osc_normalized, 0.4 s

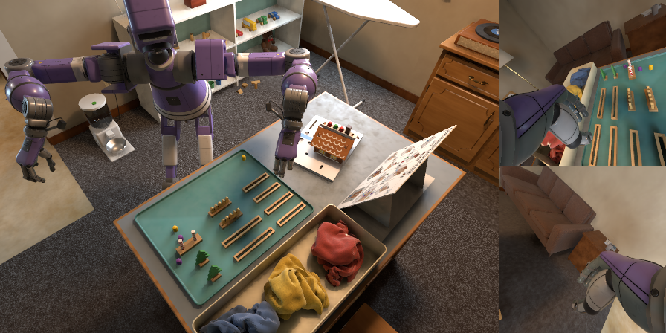R 458 -367 1002, 0 0 -100, 90 -43 0, 34, tips 15 22 125, 24 71 126, 6 71 125, -10 40 66. L 476 425 1035, 3 -1 -100, -97 23 -3, 27, tips 15 -26 124, 24 -68 125, 6 -68 125, -10 -40 66. Base. Camera 1143 317 1816, -65 1 -76, 1 100 -1

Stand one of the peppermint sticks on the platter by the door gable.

[0.000, 0.000, 0.000, 0.000, 0.000, 0.000, 0.30, 0.000, 0.000, 0.000, 0.000, 0.000, 0.000, 0.000, 0.000, 0.000, 0.000, 0.000, 0.000, 0.141, -0.275, -0.074, 0.000, 0.000, 0.000, 0.43, 0.000, 0.000, 0.000, 0.000, 0.000, 0.000, 0.000, 0.000, 0.000, 0.000, 0.000, 0.000, 0.000, 0.000, 0.000]
